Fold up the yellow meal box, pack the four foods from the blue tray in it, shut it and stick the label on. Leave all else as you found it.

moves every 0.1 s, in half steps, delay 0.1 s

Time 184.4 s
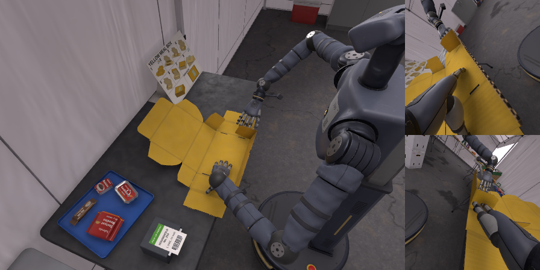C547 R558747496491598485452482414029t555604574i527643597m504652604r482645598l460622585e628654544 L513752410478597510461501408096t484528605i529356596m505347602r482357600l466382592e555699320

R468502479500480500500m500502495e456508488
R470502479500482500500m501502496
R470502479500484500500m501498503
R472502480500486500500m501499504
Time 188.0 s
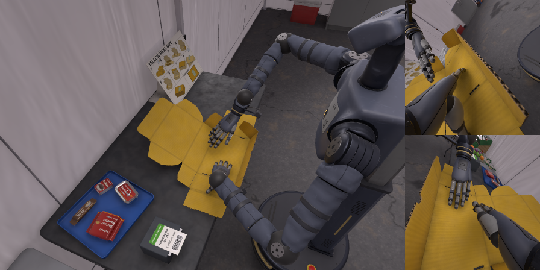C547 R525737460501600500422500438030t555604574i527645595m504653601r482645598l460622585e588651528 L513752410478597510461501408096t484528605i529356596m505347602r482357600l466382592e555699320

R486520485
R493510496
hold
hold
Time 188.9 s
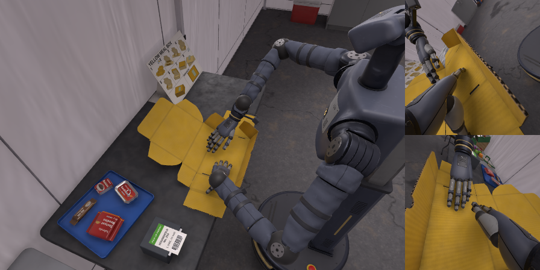C547 R523740458500600500421500439029t558600575i526638603m504650605r484638604l462620589e587654527 L513752410478597510461501408096t484528605i529356596m505347602r482357600l466382592e555699320

Rt527479501l501496504
Rt522477498
Rt519476497i500501499
Rt515471502l500499501
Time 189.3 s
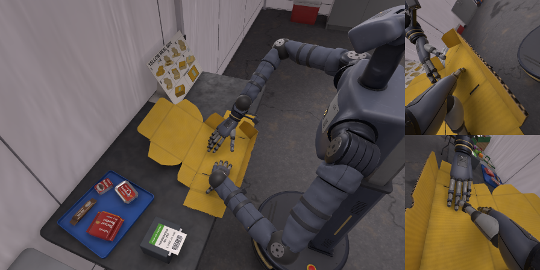C547 R523740458500600500421500439051t590577577i525636606m504650605r484636606l464615594e587654527 L513752410478597510461501408096t484528605i529356596m505347602r482357600l466382592e555699320

Rt510468504
Rt505465506
Rt502467505
Rt496469508
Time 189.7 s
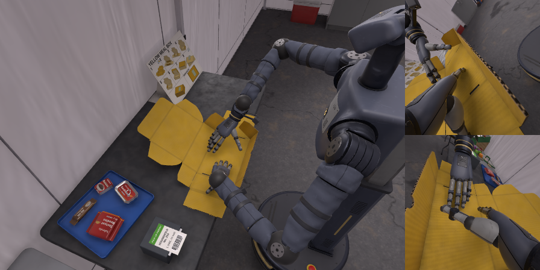C547 R523740458500600500421500439088t606540580i525636606m504650605r484636606l464614595e587654527 L513752410478597510461501408096t484528605i529356596m505347602r482357600l466382592e555699320

R496506499t490469509
R496510499t491471504
R496516499t493473498
R494520501t496476493
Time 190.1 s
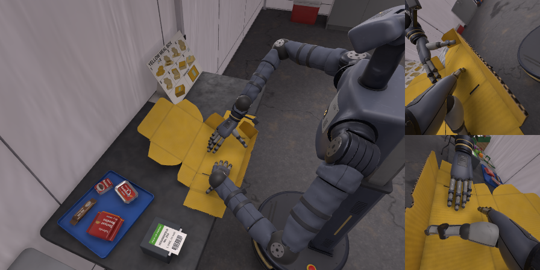C547 R523741458500600500421500439096t599501590i525636606m504650605r484636606l464614595e587654527 L513752410478597510461501408096t484528605i529356596m505347602r482357600l466382592e555699320

R494522501t496483495
R496522501t495489499
R496520501t492494505
R496518501t488495509
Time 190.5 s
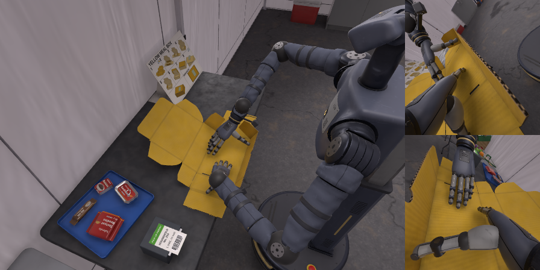C547 R523745458500600500421500439096t594477585i525636606m504650605r484636606l464614595e587657526 L513752410478597510461501408096t484528605i529356596m505347602r482357600l466382592e555699320

R496516501t488496509
R496514501t488496508
Rt487496507
Rt487496506
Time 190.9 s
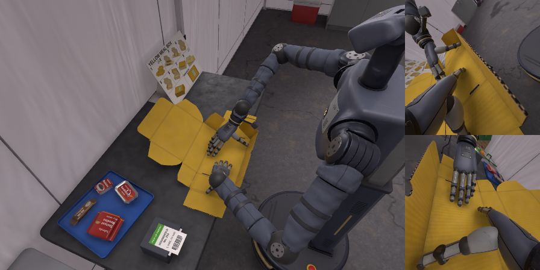C547 R523748458500600500421500439096t580473596i525636606m504650605r484636606l464614595e587659525 L513752410478597510461501408096t484528605i529356596m505347602r482357600l466382592e555699320

Rt486496505
Rt484497507
R496504499t482498507
R496508499t480498506
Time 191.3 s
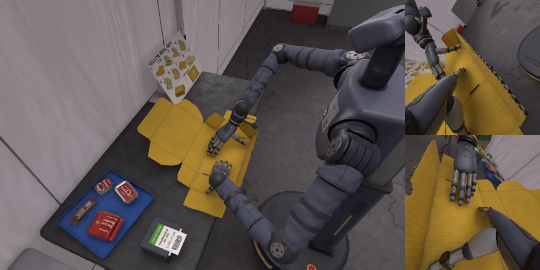C547 R523748458500600500421500439096t563470605i525636606m504650605r484636606l464614595e587659525 L513752410478597510461501408096t484528605i529356596m505347602r482357600l466382592e555699320

R496514501t483496503
R496516501t481499503
R497518503t475501504
R495520505t475503505
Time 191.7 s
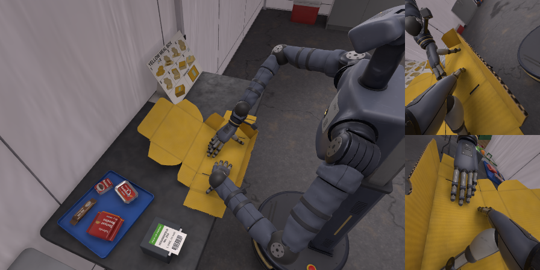C547 R523749458501600499421500439096t546467610i525636606m504650605r484636606l464614595e586660524 L513752410478597510461501408096t484528605i529356596m505347602r482357600l466382592e555699320

R496520509t482503505
Rt490502504i501504496m500500501r501499500
R494522510i502504496m500498503
R494522510t489503504i502504496m500496505
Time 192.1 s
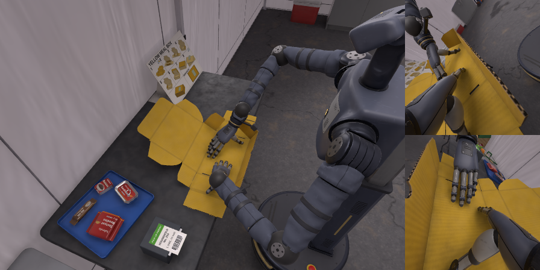C547 R523749457502600500420501440096t539465609i525636605m504650605r484637606l464614595e586661524 L513752410478597510462500408096t484528605i529356596m505347602r482357600l466382592e555699320

Rt485505506i501500500m499496505r501498502 L504540491
Ri499497502r500498502
R496524509
R497524511
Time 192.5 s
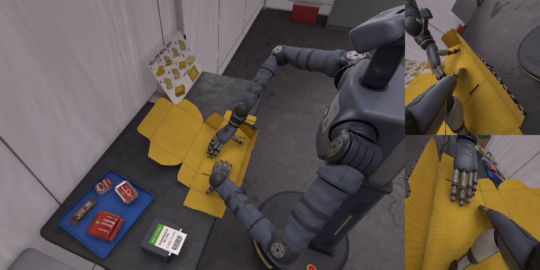C547 R523749457501600499420501440096t539465609i526637604m504650607r484636606l464614595e586661524 L513752410478597510462500408096t484528605i529356596m505347602r482357600l466382592e555699320

R497524511
hold
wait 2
R494524510502498501500
R494524510504498499500
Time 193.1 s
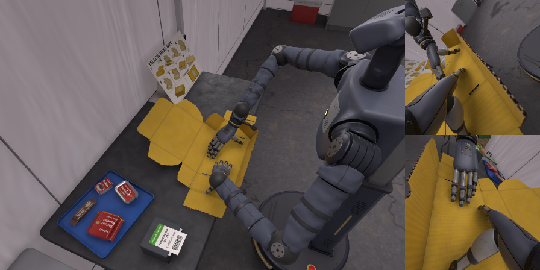C547 R523749457502600500420501440096t539465609i525636604m504650607r484636606l464614595e586661524 L513752410478597510462500408096t484528605i528356596m505347602r482357600l466382592e555699320

R496526509503496497500
R494526510503496497500t480506506i500498503m499504495r499500500l503501499
R494524510505496497500t480507506m499504495r499500501
R494524510505496495500t480507507m499504495r499499502
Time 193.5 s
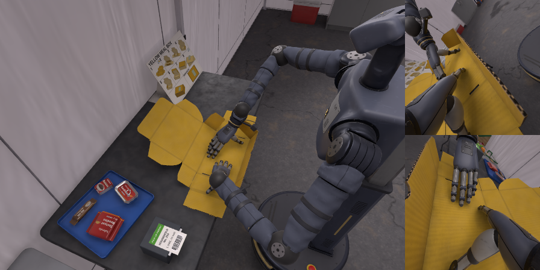C547 R523749457503600501420503441096t536465610i525637605m504653603r484638605l466614595e585660523 L513752409478597510462500408096t484528605i528356596m505347602r482357600l466382592e555699320

Rt485507506i499497503m499504494r499497503
R494526510t489505505i499500500m500499500r499495504
Rt487504504i499502498m501496504 L504542493
hold
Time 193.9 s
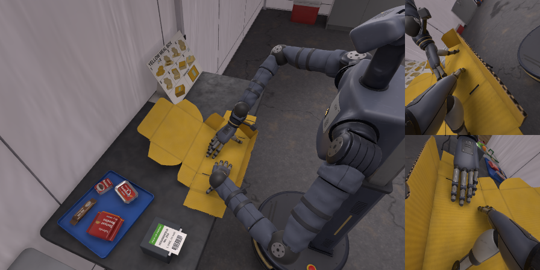C547 R523749457504600502420504440096t533467612i525637604m504655600r484638605l467615594e585659523 L513752410478597510462500408096t484528605i528356596m505347602r482357600l466382592e555699320

hold
R494526508t482502502i501499501m500495506r500497502
Rt480504503i501499501m500492508r500495503
Rt480505503i502499500m500492509r500494504
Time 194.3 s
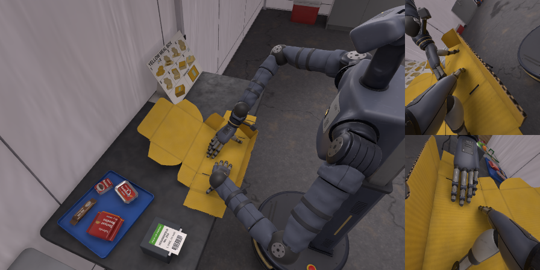C547 R523749457503600502420504440096t529466612i525638604m504651604r484637605l467615594e584660523 L513752410478597510462501408096t483528605i528356596m505347602r482357600l466382592e555699320

Rm500490510r500494505 L502534491
Rt488506504i501499501m500489509r499495505 L502520493
Rt494504504i499498502m500494506 L498502492
L494484491t495499499i497503503m499503503
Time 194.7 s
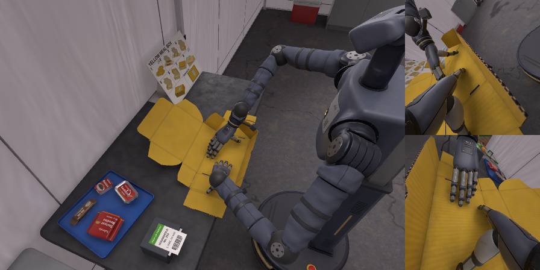C547 R522749457502600501420503440096t525466611i527637604m505649607r484635607l467615594e585660523 L513751409479597508462499408096t485526608i528357598m505348603r482357600l466382592e555699320

L484474487491498496500t491500496i495502502m498502502
Rt489504502i499499501m498501498r498502498 L471468484494494491500t490501495i493499500m495499499
R500526508t486505502i499498502m498504495r498503497 L460468479495490487500t498500499i499499499m499498498
Ri498496504m498504494r497503497 L504512507500502502500t502500502i502499499
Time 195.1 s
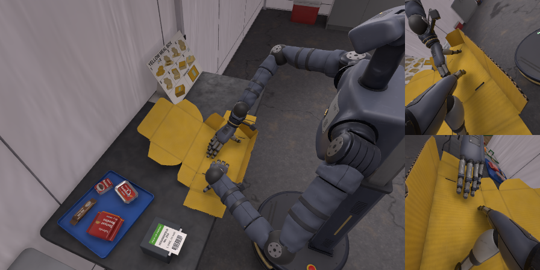C547 R522749457503600502420504440096t525466612i525636605m504651605r484636606l467615594e585659523 L510745406483598503464497407096t478524606i523360601m503351606r482357600l466382592e552696319

Rt494505503m498502497 Lt503500502
Rt500503503m500498502r499498502
Rt502502503i501493507m501496504r500495505
hold
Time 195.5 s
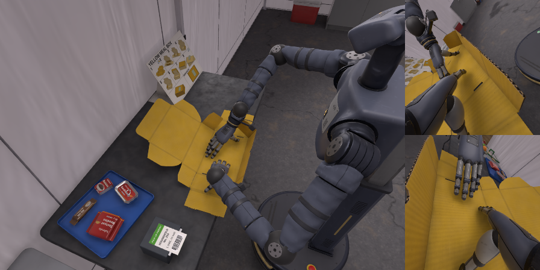C547 R522749457504600502421504439096t519466612i524637605m503652602r482638604l467615594e584659523 L511747407481598504463497407096t481524608i526359600m504349605r482357600l466382592e552696319

L499500502
Rt497504503i502504496m502496505r502497502 L500488506505502503500
Rt496506504m502496505r503496503 L496476507509502504500
Rt496507505i503504496m502496505r504496503 L485470500506498499500
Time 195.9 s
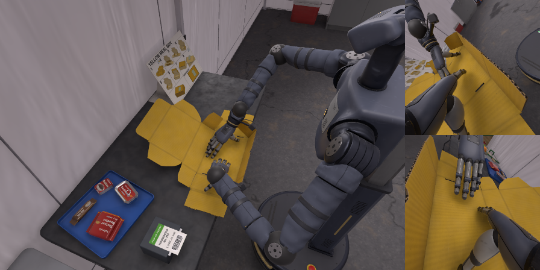C547 R522749458504600502421504439096t520467612i525637605m504651604r483638605l467615594e584659523 L511744408480598507462499407096t481524608i526359600m504349605r482357600l466382592e553696319

Rt496508505i502504495m502495506r503493505 L472468488502494491500
Rt496508505r503492506 L453472470499490486500
Rt495507503i499499501m500492508r501490507 L438478460498488484500
L436484458498488484500
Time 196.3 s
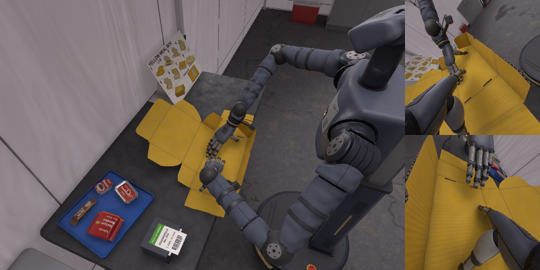C547 R522749458504600503420505440096t520468614i527639602m505652604r486637605l467615594e584658523 L505737403486599507467502405096t481524608i526359600m504349605r482357600l466382592e550693318

L439488462498490484500
Rt482504501i499500500m499499501r498500501 L439490464497492486500
Rt485503501m499500499r497498503 L436492468497490488500
Rt485504501m499501498r497496504 L435498471498490490500
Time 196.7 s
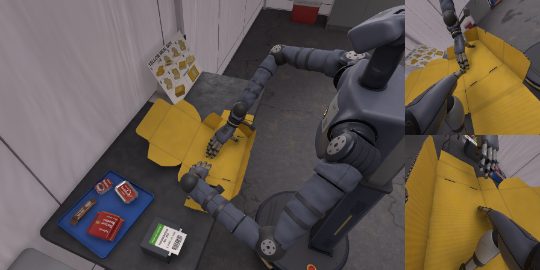C547 R522749457503600502420504440096t516467612i526637604m504651605r484637605l467615594e584659523 L492734395496600505475504403096t481524608i526359600m504349605r482357600l466382592e545690320

Rt484506501i500502498r498496505 L434502475499490494500
Ri500504496m501497503r500494505 L431502480497490497500
Rt489506502i501504495m503494506r502492506 L430502484498490499500
R504524507 L429506489498490500500
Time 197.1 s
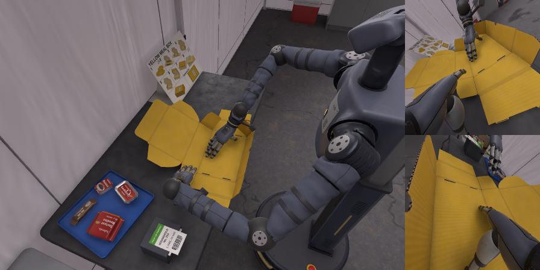C547 R522749457503600503420504440096t505468612i525640601m503652603r481638606l467615594e584659523 L478734389501600504482504402096t481524608i526359600m504349605r482357600l466382592e538687326

L431508495500490500500
Rt488507501i500498502m500498502r502505495 L434508498500492500500
Rt484509501m499498503r503505495 L440510499498492500500
Rt486509502m499496505r504505495 L452510500498494500500
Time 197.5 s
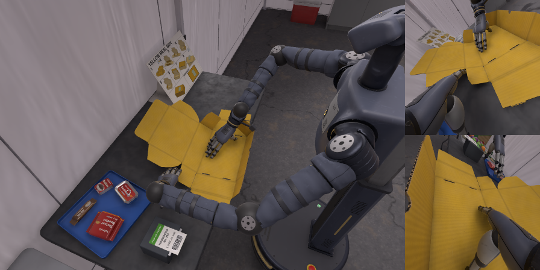C547 R522749457502600502420503440096t503468611i525638604m504651604r483638605l467615594e585660523 L463735388501600504489504401096t481524608i526359600m504349605r482357600l466382592e531683335

R507524504i500502498m499496505r505505495 L467508502
Rt494506502i501503496m499492508
Rt494505501i502504495m500490510r502504496 L494504501
L496504501
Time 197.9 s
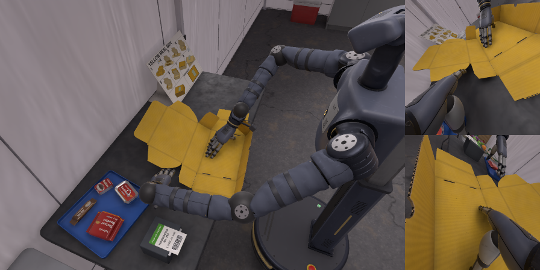C547 R522749458503600503420504440096t495470610i524639602m503652603r488643601l467615594e585660523 L458736388501600504491504400096t481524608i526359600m504349605r482357600l466382592e526679343

Rt487505499i502501499m502497503 L496504501500498500500
R504524507t485505497m504498501
Rt485505497m505499500
Rt487507498m507496504 L497502503
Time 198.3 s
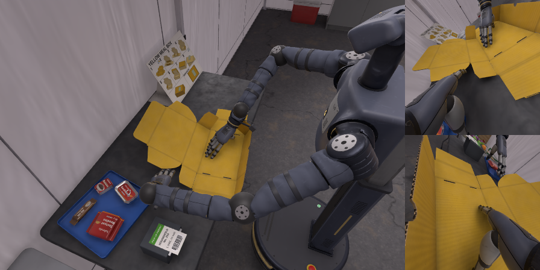C547 R522750458503600503420504441096t486472608i526640601m503654601r488644599l467615594e585660523 L458736388500600504492504400096t481524608i526359600m504350605r482357600l466382592e526680342

R505520503t491507499m506489510 Lm501499499
R505522503 L495502503m501498498
L493504506m501497497
R507522502
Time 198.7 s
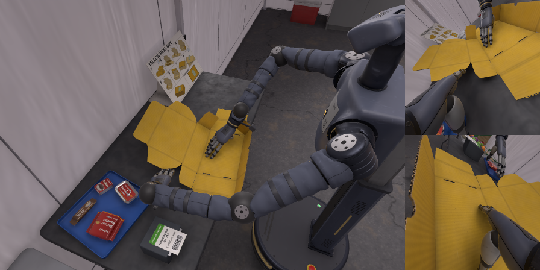C547 R522750458502600502420502440096t477474604i527641601m505653601r488644599l467615594e585661523 L458736388500600504492504400096t481524608i526359600m505350606r482357600l466382592e526680343

R507524502 Lm499495495
Lm498494494
Lm497497496
Lt508497505i500499499m497494493
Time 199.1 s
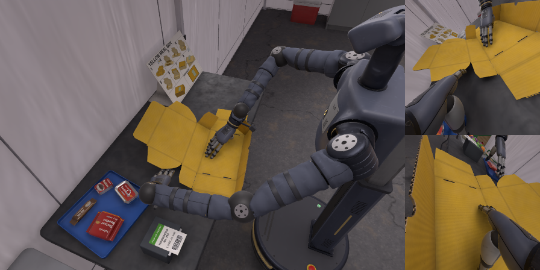C547 R521751458501600502420502440096t476474603i527641601m505653601r488644599l467615594e585661523 L458736388500600504492504400096t481524608i526359600m505349605r482357600l466382592e526679343

Rt504499503m499496506 Lt542480517l499500500
Rt508498504m498496506 L497502503t574455514i500498498m499497496r500499499l498499498
Rt510498505m497496506 Lt583428493i501498498m500499499r500498498l497498497
Rt511500506m498493508 L497502503500500500500t556412465m500499499l496496495
